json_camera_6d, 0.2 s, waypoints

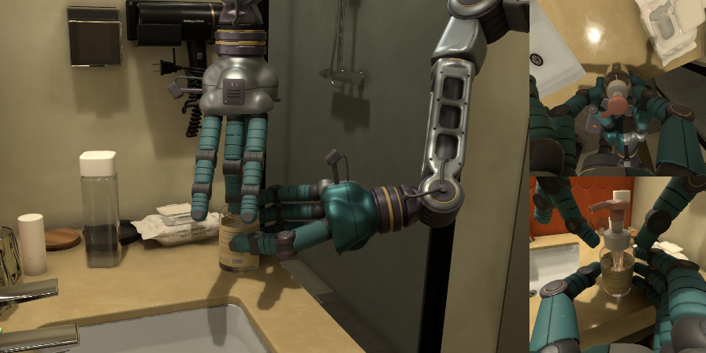R -34 100 1005, -99 16 1, -3 -26 97, 65, tips 0 -48 231, 37 44 234, 0 45 234, -37 45 234. L -43 26 985, -1 96 27, 11 -27 96, 63, tips 0 47 231, 37 -164 207, 0 -45 234, -37 -164 206. Camera 424, 2 -97 -26
{"right": {"position": [-0.034, 0.100, 1.005], "rotation": [-0.161, -0.953, -0.259, -0.032, -0.257, 0.966], "gripper": 0.065, "thumb": [0.000, -0.048, 0.231], "index": [0.037, 0.044, 0.234], "middle": [0.000, 0.045, 0.234], "ring": [-0.037, 0.045, 0.234]}, "left": {"position": [-0.043, 0.026, 0.985], "rotation": [-0.994, -0.042, 0.098, 0.106, -0.265, 0.958], "gripper": 0.063, "thumb": [0.000, 0.047, 0.231], "index": [0.037, -0.164, 0.207], "middle": [0.000, -0.045, 0.234], "ring": [-0.037, -0.164, 0.206]}}

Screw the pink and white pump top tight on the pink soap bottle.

{"right": {"position": [-0.034, 0.100, 1.005], "rotation": [-0.159, -0.953, -0.258, -0.034, -0.256, 0.966], "gripper": 0.050, "thumb": [0.000, -0.027, 0.226], "index": [0.037, 0.034, 0.232], "middle": [0.000, 0.033, 0.232], "ring": [-0.037, 0.032, 0.232]}, "left": {"position": [-0.043, 0.026, 0.985], "rotation": [-0.930, 0.075, -0.359, -0.366, -0.254, 0.895], "gripper": 0.063, "thumb": [0.000, 0.047, 0.231], "index": [0.037, -0.163, 0.207], "middle": [0.000, -0.044, 0.234], "ring": [-0.037, -0.164, 0.206]}}
